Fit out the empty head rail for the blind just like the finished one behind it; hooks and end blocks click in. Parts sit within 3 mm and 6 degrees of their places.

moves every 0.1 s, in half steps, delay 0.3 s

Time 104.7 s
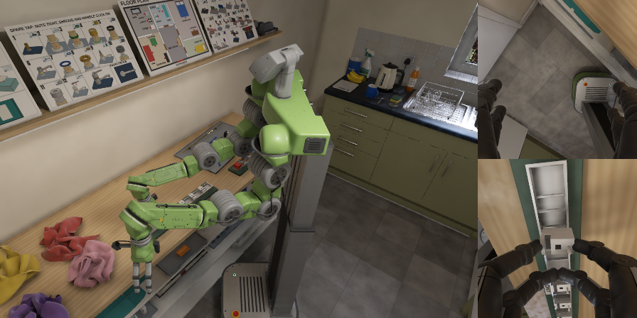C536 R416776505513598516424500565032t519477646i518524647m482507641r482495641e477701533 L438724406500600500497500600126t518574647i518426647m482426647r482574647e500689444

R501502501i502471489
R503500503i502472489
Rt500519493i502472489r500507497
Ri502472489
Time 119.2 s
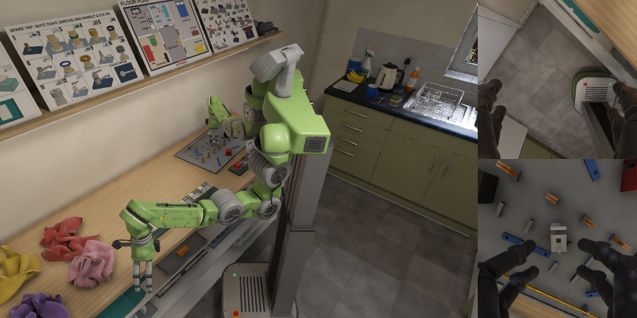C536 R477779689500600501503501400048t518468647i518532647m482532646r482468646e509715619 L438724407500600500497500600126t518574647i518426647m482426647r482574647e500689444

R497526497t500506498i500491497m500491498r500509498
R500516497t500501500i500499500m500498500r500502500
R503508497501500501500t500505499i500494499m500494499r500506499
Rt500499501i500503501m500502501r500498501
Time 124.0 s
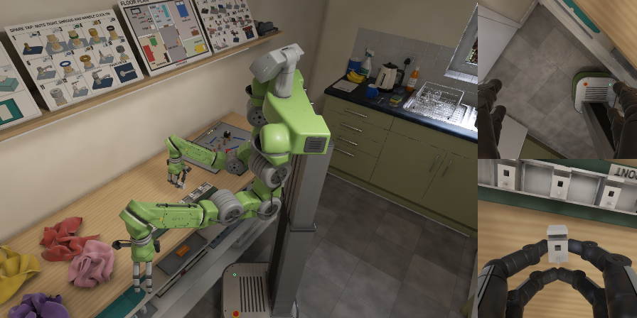C536 R436772564502600502454502411015t518485646i518517646m482505641r482495641e508733564 L438724407500600500497500600126t518574647i518426647m482426647r482574647e500689444

R467506381499514501500
R467514394499512501500
R472522414499510501500
R483526440497506503500
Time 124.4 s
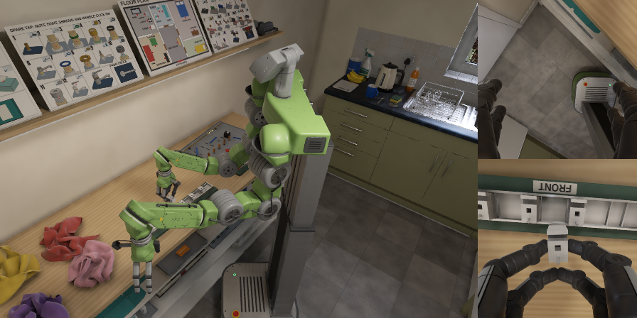C536 R428772541501600501446502416015t518485646i518517646m482505641r482495641e498731556 L438724407500600500497500600126t518574647i518426647m482426647r482574647e500689444

R492524464497504503500
R498518486
R501510499
R503504503
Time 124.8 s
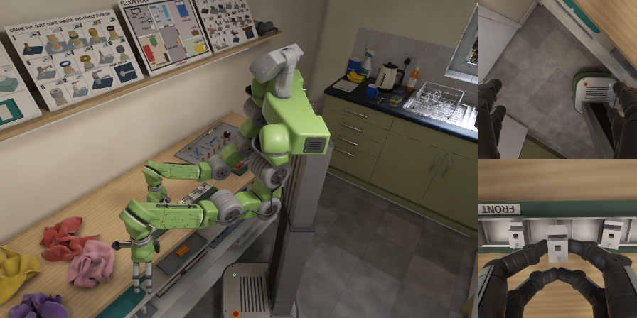C536 R421776520502600502440503420015t518485646i518517646m482505641r482495641e491728547 L438724406500600500497500600126t518574647i518426647m482426647r482574647e500689444

hold
hold
hold
hold
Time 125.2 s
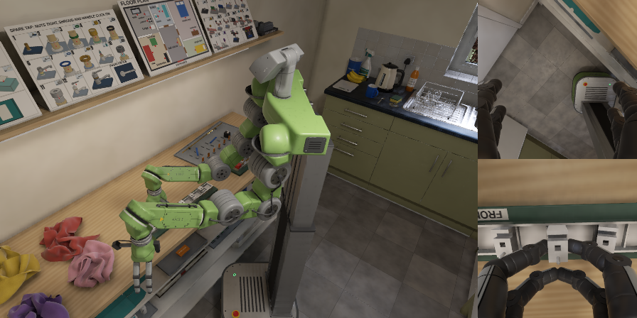C536 R420780517501600501439501421015t518485646i518517646m482505641r482495641e490729546 L438724407500600500497500600126t518574647i518426647m482426647r482574647e500689444

R503500506
hold
hold
hold
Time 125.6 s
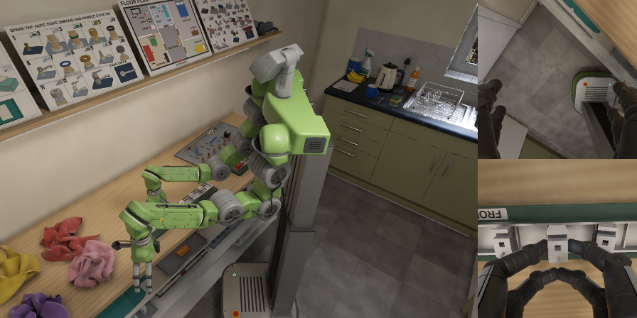C536 R420780517501600500439501421015t518485646i518517646m482505641r482495641e490729546 L438724407500600500497500600126t518574647i518426647m482426647r482574647e500689444

hold
R501498504497500500500
R501500504
R503504503497502500500
R504506502
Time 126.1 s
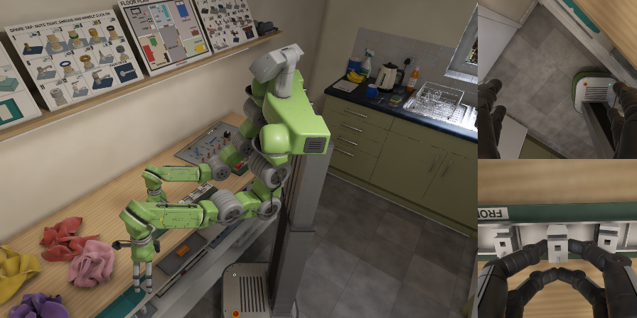C536 R420780517501600500439501421015t518485646i518517646m482505641r482495641e491729547 L438724407500600500497500600126t518574647i518426647m482426647r482574647e500689444

R504506504t500527486i500459474
R503508503
R504512502
R506514500
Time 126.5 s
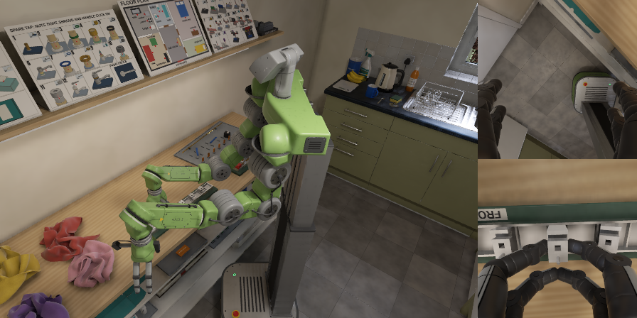C536 R420781517501600499438500422015t518485646i518517646m482505641r482495641e491729547 L438724407500600500497500600126t518574647i518426647m482426647r482574647e500689444

R506514500
R501508501
R501504501
hold
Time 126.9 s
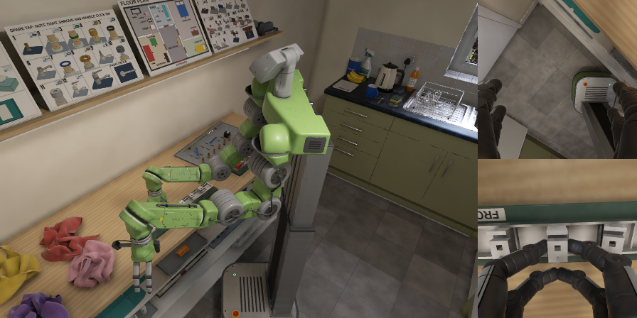C536 R421783518501600498438500422015t518485646i518516645m482505641r482495641e491730547 L438724407500600500497500600126t518574647i518426647m482426647r482574647e500689444

hold
Rt500519492i500471486m500481490r500519490
Rt500505499i500492498m500495498r500505498
Rt500499500i500501500m500501500r500499500
Rt500499500i500501500
